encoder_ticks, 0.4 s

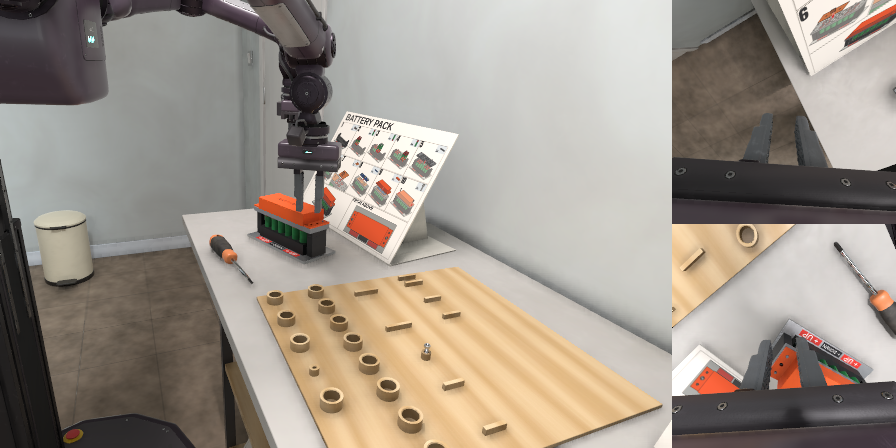R joints 95 24 -111 90 -71 4 -90, 496 -92 131, 0 0 -100, -92 39 0, 24. L joints 107 48 -124 83 -71 14 -78, 540 340 171, 0 0 -100, -37 -93 0, 23. Torso joints 839. Base. Camera 325 -893 389, 26 91 -34, 97 -26 5
3130,2317,786,3076,1242,2095,1019,24,3269,2596,639,2988,1245,2208,1157,23,839,0,0,2048

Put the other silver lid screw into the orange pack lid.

3117,2463,796,3017,1224,2098,1158,24,3269,2596,639,2987,1245,2208,1156,23,839,0,0,2048
